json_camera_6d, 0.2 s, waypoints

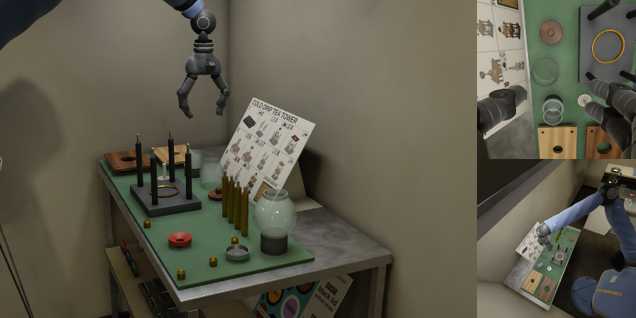R -106 -152 1675, -1 95 30, -95 9 -31, 74, tips 0 -49 177, 15 48 178, -15 48 178. Base. Camera 643, 1 -95 -31
{"arm": {"position": [-0.106, -0.152, 1.675], "rotation": [0.321, 0.284, -0.903, -0.947, 0.086, -0.310], "gripper": 0.074, "thumb": [0.000, -0.049, 0.177], "index": [0.015, 0.048, 0.178], "middle": [-0.015, 0.048, 0.178]}, "base": [0.000, 0.000, 0.000]}

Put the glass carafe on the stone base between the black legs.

{"arm": {"position": [-0.089, -0.133, 1.708], "rotation": [0.396, 0.276, -0.876, -0.918, 0.111, -0.381], "gripper": 0.075, "thumb": [0.000, -0.049, 0.177], "index": [0.015, 0.049, 0.178], "middle": [-0.015, 0.048, 0.178]}, "base": [0.000, 0.000, 0.000]}
